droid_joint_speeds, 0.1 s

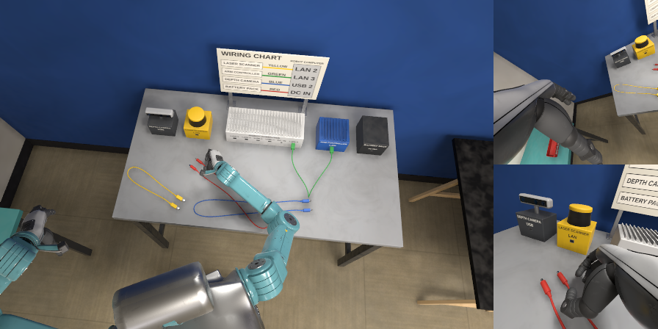R joints 35 36 -32 91 26 -55 72, 610 -247 40, 27 47 -84, 87 -50 0, 15, tips 17 25 106, 17 66 108, 6 43 74. L joints 125 48 -59 110 94 -115 61, 391 227 488, 0 0 -100, -100 0 0, 96, tips 15 12 123, 21 -106 124, 4 -106 125. Torso joints 340. Base. Camera -14 -151 1434, 36 -17 -92, -41 -91 1

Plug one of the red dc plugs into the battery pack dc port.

[-0.01, -0.02, 0.00, -0.01, -0.03, 0.01, 0.01, 0.86, 0.010, 0.010, -0.005, 0.000, 0.000, 0.000, 0.000, 0.000, 0.000, 0.00, 0.00, 0.00, 0.00, 0.00, 0.00, 0.00, 0.00, 0.000, 0.000, 0.000, 0.000, 0.000, 0.000, 0.000, 0.000, 0.000, 0.000, 0.000, 0.000, 0.00]
